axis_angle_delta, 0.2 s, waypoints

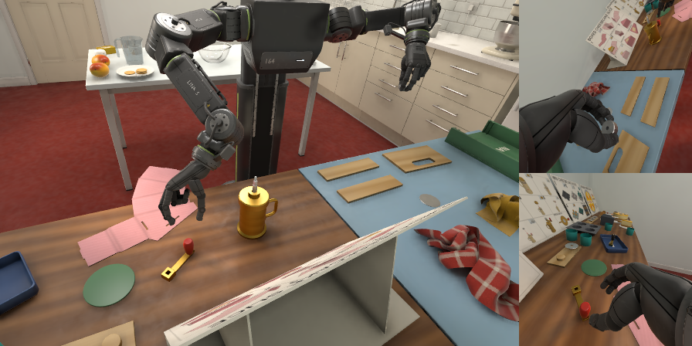R 660 -423 880, 50 -4 -86, -8 -100 0, 42, tips 12 12 105, 20 67 105, 5 66 106, -9 34 56, -18 33 50. L 434 249 1042, 0 1 -100, -92 39 0, 18, tips 13 -23 105, 20 -53 106, 5 -55 105, -8 -35 47, -18 -35 43. Base. Camera 1102 -435 1316, -75 28 -59, 31 95 7

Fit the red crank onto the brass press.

right position: 0.5 0.1 -0.8; rotation: -0.01 0.11 -0.99 0.5; gripper: 4.2; thumb: 0.0 0.1 0.0; middle: 0.0 0.0 0.0; ring: 0.0 0.0 0.0; little: 0.0 0.0 0.0
left position: 0.0 0.0 0.0; gripper: 0.4; thumb: 0.2 -1.6 -0.5; index: -0.2 1.0 -0.3; middle: 0.0 0.6 -0.2; ring: 0.0 0.0 0.0; little: 0.0 0.0 0.0
base: 0.0 0.0 0.0
